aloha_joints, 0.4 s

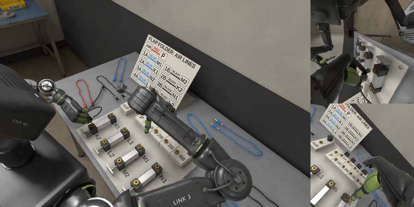R joints 94 37 -70 127 68 -104 82, 414 -100 250, 0 0 -100, 100 0 0, 96, tips 15 -12 123, 21 106 124, 4 106 125, -13 107 122, -28 104 102. L joints 105 96 -126 132 -50 38 52, 321 220 96, 61 -36 -71, 47 88 -4, 2, tips 16 -34 124, 16 -57 126, 7 -46 63, -10 -43 56, -22 -42 51. Torso joints 407. Base. Camera 15 -362 826, 58 40 -71, 61 -79 6
[1.832, 1.674, -2.202, 2.302, -0.881, 0.669, 0.906, 0.02, 0.016, -0.034, 0.124, 0.016, -0.057, 0.126, 0.007, -0.046, 0.063, -0.010, -0.043, 0.056, -0.022, -0.042, 0.051, 1.633, 0.649, -1.213, 2.217, 1.189, -1.822, 1.436, 1.00, 0.015, -0.012, 0.123, 0.021, 0.106, 0.124, 0.004, 0.106, 0.125, -0.013, 0.107, 0.122, -0.028, 0.104, 0.102, 0.407, 0.000, 0.000, 0.000]

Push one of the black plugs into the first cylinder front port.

[1.832, 1.674, -2.202, 2.302, -0.881, 0.669, 0.905, 0.00, 0.016, -0.048, 0.120, 0.019, -0.042, 0.120, 0.007, -0.045, 0.062, -0.010, -0.042, 0.056, -0.021, -0.041, 0.051, 1.633, 0.649, -1.213, 2.217, 1.189, -1.822, 1.435, 1.00, 0.015, -0.012, 0.123, 0.021, 0.106, 0.124, 0.004, 0.106, 0.125, -0.013, 0.107, 0.122, -0.028, 0.104, 0.102, 0.407, 0.000, 0.000, 0.000]
